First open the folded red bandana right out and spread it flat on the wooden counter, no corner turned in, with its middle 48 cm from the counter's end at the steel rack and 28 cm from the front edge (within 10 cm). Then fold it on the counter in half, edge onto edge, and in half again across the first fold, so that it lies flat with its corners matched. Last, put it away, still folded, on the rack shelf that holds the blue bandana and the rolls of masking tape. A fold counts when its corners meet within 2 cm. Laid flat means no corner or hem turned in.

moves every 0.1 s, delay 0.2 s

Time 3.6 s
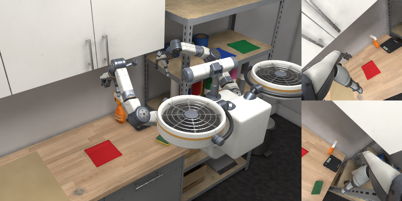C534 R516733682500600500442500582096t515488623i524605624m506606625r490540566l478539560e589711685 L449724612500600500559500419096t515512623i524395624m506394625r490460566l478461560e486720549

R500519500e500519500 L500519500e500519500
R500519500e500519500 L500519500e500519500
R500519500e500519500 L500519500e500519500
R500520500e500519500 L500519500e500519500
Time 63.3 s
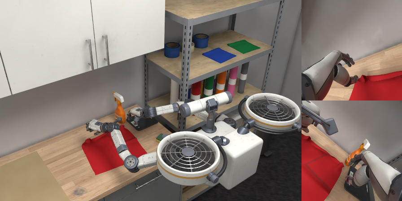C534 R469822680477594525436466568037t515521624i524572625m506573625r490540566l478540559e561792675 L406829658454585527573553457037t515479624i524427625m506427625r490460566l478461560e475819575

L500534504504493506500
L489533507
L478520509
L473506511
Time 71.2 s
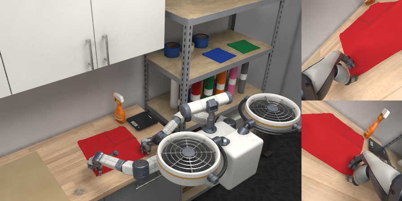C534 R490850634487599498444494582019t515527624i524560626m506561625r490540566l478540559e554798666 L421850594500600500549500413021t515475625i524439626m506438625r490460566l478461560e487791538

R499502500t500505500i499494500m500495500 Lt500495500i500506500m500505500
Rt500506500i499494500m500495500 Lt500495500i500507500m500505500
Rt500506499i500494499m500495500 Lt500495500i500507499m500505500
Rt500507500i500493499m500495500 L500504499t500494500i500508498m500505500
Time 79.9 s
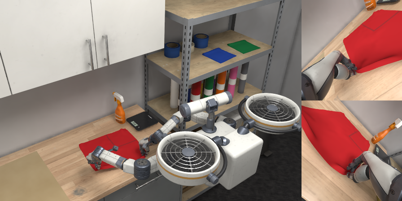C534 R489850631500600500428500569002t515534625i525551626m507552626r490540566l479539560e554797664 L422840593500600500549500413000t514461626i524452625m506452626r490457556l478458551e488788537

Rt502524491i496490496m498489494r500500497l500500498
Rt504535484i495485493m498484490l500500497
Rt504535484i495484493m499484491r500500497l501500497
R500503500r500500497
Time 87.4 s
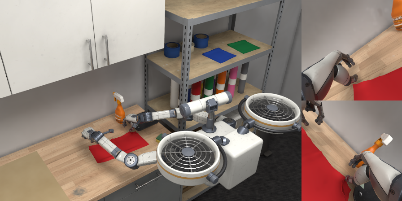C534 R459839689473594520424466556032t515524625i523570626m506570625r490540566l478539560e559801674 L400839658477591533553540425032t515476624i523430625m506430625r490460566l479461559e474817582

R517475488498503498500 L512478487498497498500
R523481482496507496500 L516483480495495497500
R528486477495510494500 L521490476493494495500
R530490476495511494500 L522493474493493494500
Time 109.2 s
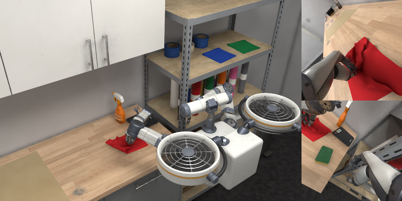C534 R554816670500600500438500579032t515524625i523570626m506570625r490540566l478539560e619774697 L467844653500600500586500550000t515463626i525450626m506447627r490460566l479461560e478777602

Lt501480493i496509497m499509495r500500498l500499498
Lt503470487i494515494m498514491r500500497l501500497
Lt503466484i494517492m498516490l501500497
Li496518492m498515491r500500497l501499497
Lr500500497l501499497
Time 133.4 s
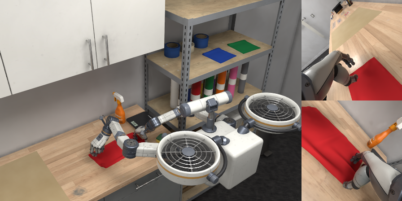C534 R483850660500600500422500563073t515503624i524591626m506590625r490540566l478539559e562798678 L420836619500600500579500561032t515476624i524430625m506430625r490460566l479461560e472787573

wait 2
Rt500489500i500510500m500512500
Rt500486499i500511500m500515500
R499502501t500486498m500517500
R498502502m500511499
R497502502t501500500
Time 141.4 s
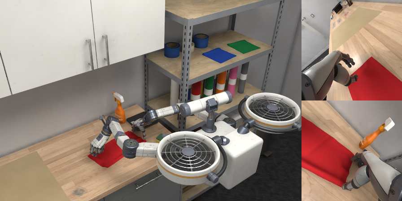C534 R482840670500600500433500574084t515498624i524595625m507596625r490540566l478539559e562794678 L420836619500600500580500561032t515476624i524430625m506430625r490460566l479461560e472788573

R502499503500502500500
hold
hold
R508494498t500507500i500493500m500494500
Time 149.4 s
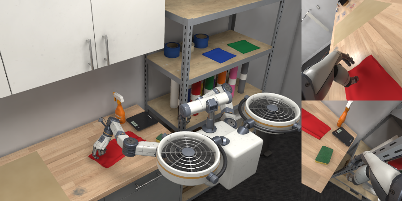C534 R554816670500600500438500578022t515528624i524566625m506566626r490540566l478539559e617777698 L422840621500600500570500571043t515482625i524424626m506424626r491460565l479461558e472788578

hold
hold
hold
hold
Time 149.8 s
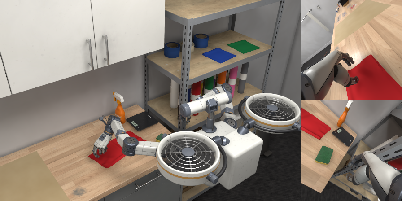C534 R554816670500600500438500578022t515528624i524566625m506566626r490540566l478539559e617777698 L423839621500600500570500571044t515483625i524424625m506424625r490460566l478461559e472788578

hold
L500501500
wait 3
L499505498
L498511496499500501500
L497517495
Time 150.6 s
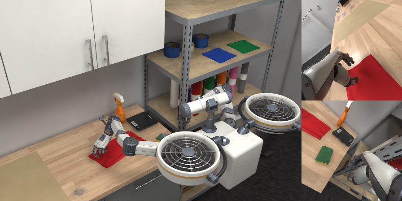C534 R554816670500600500438500578022t515528624i524566625m506566626r490540566l478539559e617777698 L423840621500600500570500571044t515483625i524424625m506424625r490460566l478461559e472788578

L497520495499500502500
L498518497
L499512499
L500505500
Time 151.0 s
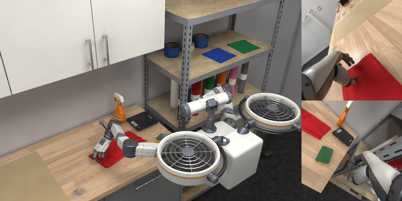C534 R554816670500600500438500578022t515528624i524566625m506566626r490540566l478539559e617777698 L422848619498600499570503571044t515483625i524424625m506424625r490460566l478461559e472791577

L500501500
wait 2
L500501500t500501500i500498500m500498500
L500502500
L500503500
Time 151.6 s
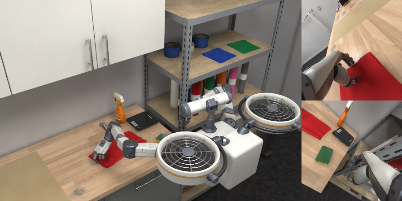C534 R554816670500600500438500578022t515528624i524566625m506566626r490540566l478539559e617777698 L422849619498600499570503571044t515483625i524424625m506424625r490460566l478461559e472792577

L500503500t500501500
L500504500
hold
Lt501502500
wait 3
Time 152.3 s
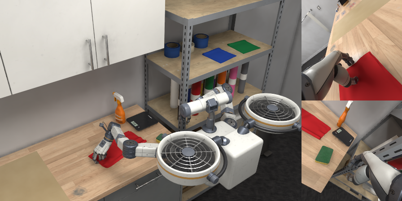C534 R554816670500600500438500578022t515528624i524566625m506566626r490540566l478539559e617777698 L422850619498600499570502571046t514483624i524422625m506422626r490460566l478461559e472792577

Lt501496500i500505500m500505500
hold
Li500505500m500505500
Lt501496500i500505500m500506500
Lt501496500i500505500
Lt501501500i500505500m500506500
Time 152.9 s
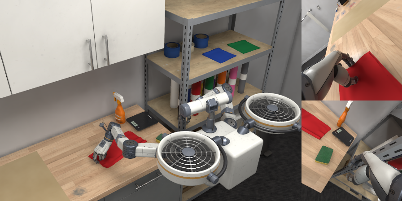C534 R554816670500600500438500578022t515528624i524566625m506566626r490540566l478539559e617777698 L422850620498600500570502571040t514482624i524427625m506427626r490460566l478461559e472792577

Li500505500m500506500
Li500505500m500506500
Li500505500m500506499
Li500505500m500506500
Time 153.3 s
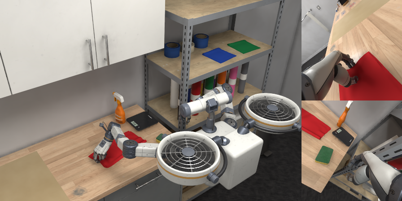C534 R554816670500600500438500578022t515528624i524566625m506566626r490540566l478539559e617777698 L422850619498600499570502571033t514481624i524434625m506435626r490460566l478461559e472792577

Li500505500m500505500
Li500505500m500505500
Li500505500m500506500
L500504500i500505500m500505500
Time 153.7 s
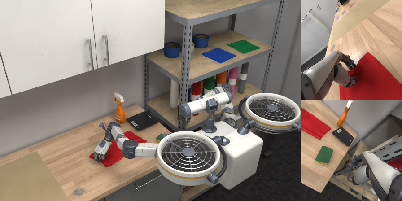C534 R554816670500600500438500578022t515528624i524566625m506566626r490540566l478539559e617777698 L422850619498600499570502571027t515482624i524440625m506441626r490460566l478461559e472792577

Li500505500m500505500
Li500506500m500506500
Li500506500
Li499506499m500506500
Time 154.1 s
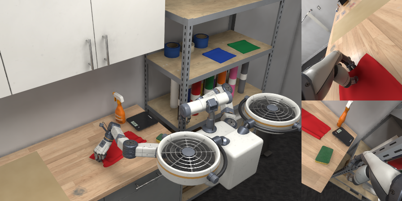C534 R554816670500600500438500578022t515528624i524566625m506566626r490540566l478539559e617777698 L422850619498600499570502571021t514482624i524445626m506447625r490460566l478461559e472792577

L500503500t501494500i499503499m500502499
Lt501486499i498505498m499505498r500499498l500500499
Lt502478496i498508497m499507495r500500497l501500497
L500504499t502476495i497510496m499509495
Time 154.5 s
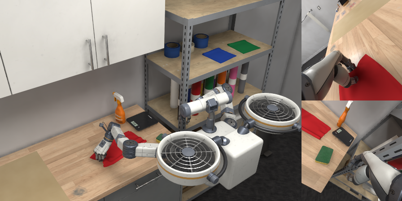C534 R554816670500600500438500578022t515528624i524566625m506566626r490540566l478539559e617777698 L422850619498600499570502571015t514481624i524451625m506452625r490460566l478461559e471792577

Lt502481495i497509496m499508496r500500497
Lt502483495i497508496r500500497l501500498
Lt502482495i498508496l500500498
Lr500500497l500500498
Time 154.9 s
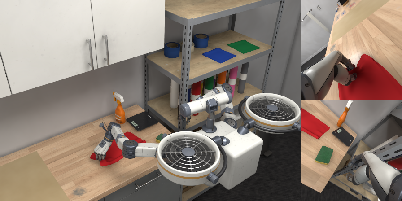C534 R554816670500600500438500578022t515528624i524566625m506566626r490540566l478539559e617777698 L422850620497600499570502571001t515471623i522455624m507455624r490460563l479461556e471792577

Ll500500498
Lt502482495i497507497r500499497l500499498
Ll500499498
L500502499r500499498
L501498500t502481495r500499498l500499498
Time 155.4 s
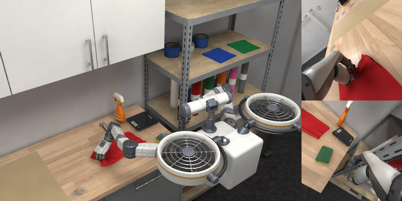C534 R554816670500600500438500578022t515528624i524566625m506566626r490540566l478539559e617777698 L422850619497600499570502571000t515470623i523455624m506455624r490460559l478460553e471792577

L502492502
L505483505r500499499l500499499
L508476507t502481494r500498499
L510475509
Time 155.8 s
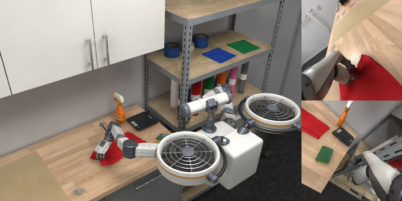C534 R554816670500600500438500578022t515528624i524566625m506566626r490540566l478539559e617777698 L423848620498600499570502571000t515470624i522455624m506455625r490459556l478459551e472791577

L511476511
L511478513
L512479513
L510483510
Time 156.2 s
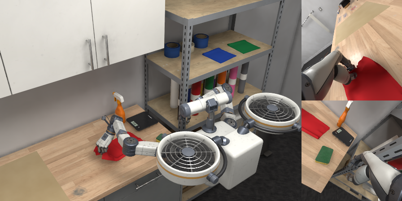C534 R554816670500600500438500578022t515528624i524566625m506566626r490540566l478539559e617777698 L427837624497600499570503571000t515470624i522455624m506455625r490457556l478458551e472788580

L508487507
L504493504
hold
L500500500
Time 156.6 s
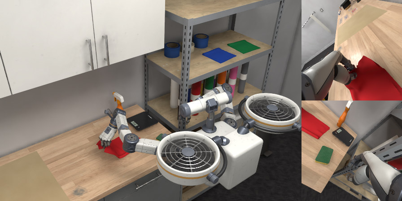C534 R554816670500600500438500578022t515528624i524566625m506566626r490540566l478539559e617777698 L431830628497600499570503571000t515470624i522455624m506455625r490457556l478458551e472785582

hold
hold
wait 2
L504497504e501495504
L510494509500500499500e503489507
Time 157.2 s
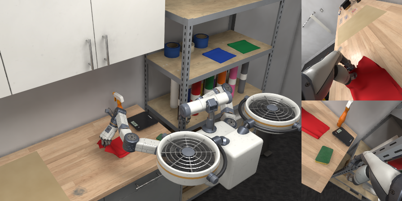C534 R554816670500600500438500578022t515528624i524566625m506566626r490540566l478539559e617777698 L431830628498600499570502571000t515470624i522455624m506455625r490457556l478458551e472785583

L516489515e505484511
L520486518501500499500e506482514
L523487521e508480516
L523490521501500499500e508483518
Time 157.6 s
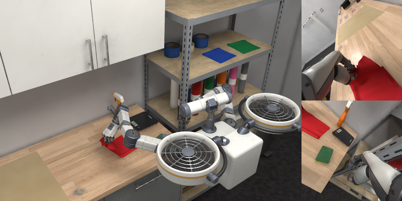C534 R554816670500600500438500578022t515528624i524566625m506566626r490540566l478539559e617777698 L437826634499600500570501571000t515470624i522455624m506455625r490457556l478458551e474779587

L523493522e509485519
L522498522e509489521
L522504523
L522509522
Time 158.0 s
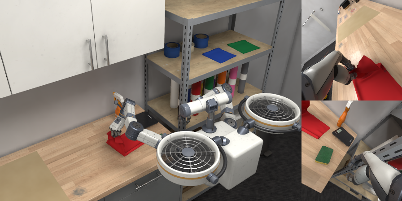C534 R554816670500600500438500578022t515528624i524566625m506566626r490540566l478539559e617777698 L447823644499600500570500571000t515470624i522455624m506455625r490457556l478458551e478773595

L517510517
L511508512
L506504506
L502501502
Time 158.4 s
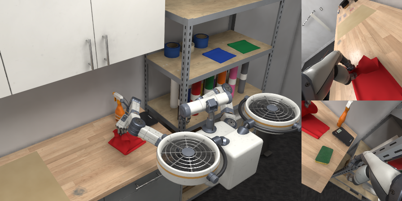C534 R554816670500600500438500578022t515528624i524566625m506566626r490540566l478539559e617777698 L455827652499600500570500571000t515470624i522455624m506455625r490457556l478458551e480774602

hold
hold
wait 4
L503505504
L507510508
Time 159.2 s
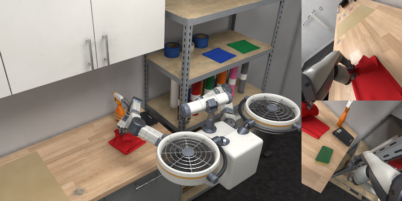C534 R554816670500600500438500578022t515528624i524566625m506566626r490540566l478539559e617777698 L455827652500600501570500571000t515470624i522455624m506455625r490457556l478458551e480774603

L512516512
L515519515
L517522517
L516522517
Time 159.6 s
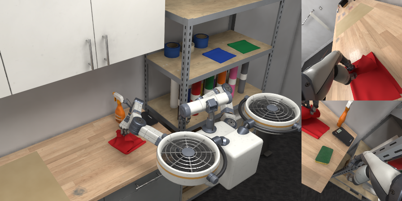C534 R554816670500600500438500578022t515528624i524566625m506566626r490540566l478539559e617777698 L460833657499600501570500571000t515470624i522455624m506455625r490457556l478458551e481777608

L514522514e507507518
L512521512
L509516509
L506510506
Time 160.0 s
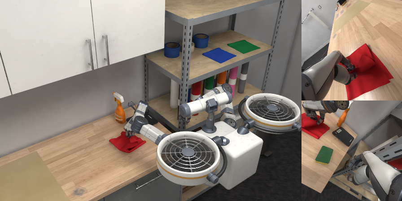C534 R554816670500600500438500578022t515528624i524566625m506566626r490540566l478539559e617777698 L466843663499600500570500571000t515470624i522455624m506455625r490457556l478458551e484780615

L503505503
hold
hold
hold
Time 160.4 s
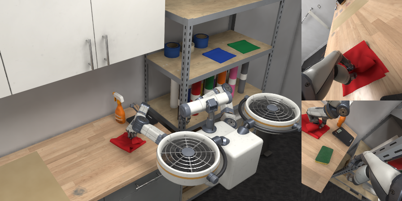C534 R554816670500600500438500578022t515528624i524566625m506566626r490540566l478539559e617777698 L468846665500600501570500571000t515470624i522455624m506455625r490457556l478458551e485782617

L500500500t502483495i499505498m499505497r500500501l500500501
L501500501t501493498i501493501m500493500r500501504
L502501502t500504500i502482502m500480501r500502508l501502504
L503501503t500508500i502476502m500477500r500502505l501503507
L504502504t500511501i501479499m500481500l501502506
L506502505t500506501i499488499r500500502
L509502508l500500502
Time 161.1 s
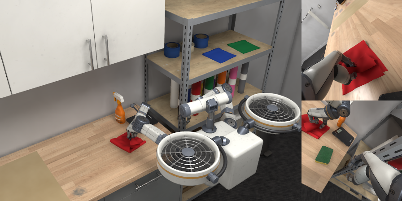C534 R554816670500600500438500578022t515528624i524566625m506566626r490540566l478539559e617777698 L469846666499600501570500571023t515474624i525437626m506435625r490459562l479461556e485783618

L512501512
L516501515r500500502
L519500517
L520498519
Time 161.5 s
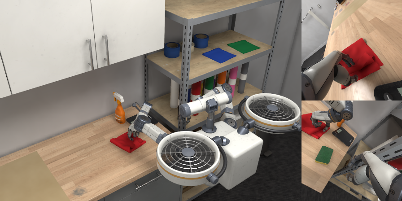C534 R554816670500600500438500578022t515528624i524566625m506566626r490540566l478539559e617777698 L473847670500600501570500571034t515477624i523429625m507428625r490459564l478461559e489784623

L519494519r500500501
L515483515
L511471510500500500500
L506463503e509480501
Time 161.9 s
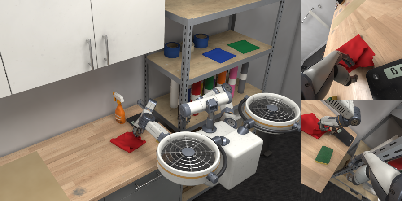C534 R554816670500600500438500578022t515528624i524566625m506566626r490540566l478539559e617777698 L481845678500600501570500571034t515477625i523429625m507428625r490459566l478461559e496784630

L499463496e505474494
L485471485500503500500e493474483
L472480475500506500500e482476471
L465491469500508499500e477480465
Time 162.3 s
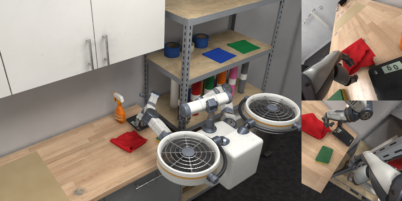C534 R554816670500600500438500578022t515528624i524566625m506566626r490540566l478539559e617777698 L482830679499600501571500571034t515477625i523429625m507428625r490459566l478461559e497774628

L464498469500508500500e477488465
L463500469499508500500e478495464
L464501470499507500500e480499465
L471501476500506500500
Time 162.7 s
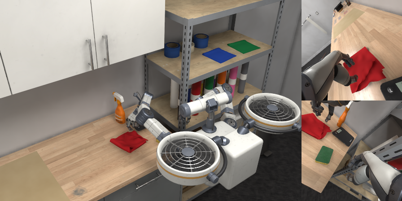C534 R554816670500600500438500578022t515528624i524566625m506566626r490540566l478539559e617777698 L467826665500600501578500562034t515477625i523429625m506428625r490459566l478461559e487769612

L479501483500505500500
L489500491
hold
hold
